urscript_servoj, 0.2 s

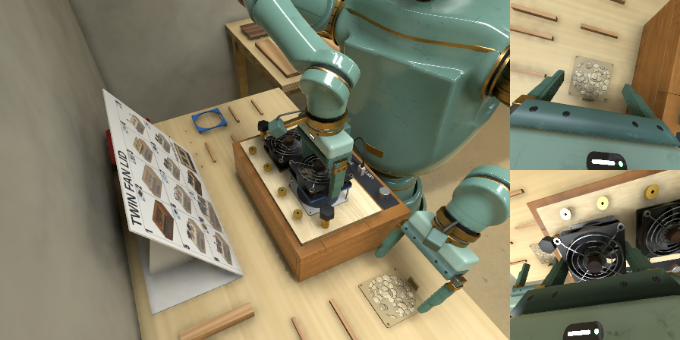R joints 131 1 -112 86 150 -87 119, 458 48 169, 0 1 -100, -33 -94 -1, 91. L joints 109 72 -111 132 80 -68 68, 470 262 59, 47 -17 -87, -33 -94 0, 107. Torso joints 270. Base. Camera 843 323 660, -44 -55 -71, -74 67 -6
servoj([2.2945, 0.0143, -1.9486, 1.5000, 2.6106, -1.5263, 2.0811]) # right
rq_move(43) # right
servoj([1.9088, 1.2499, -1.9319, 2.3078, 1.3897, -1.1834, 1.1953]) # left
rq_move(8) # left
set_torso([0.270])
set_base([0.000, 0.000, 0.0000])

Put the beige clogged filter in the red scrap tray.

servoj([2.2938, 0.0061, -1.9560, 1.4979, 2.6066, -1.5296, 2.0857]) # right
rq_move(66) # right
servoj([1.9080, 1.2487, -1.9317, 2.3060, 1.3899, -1.1825, 1.1947]) # left
set_base([0.000, 0.000, -0.0002])
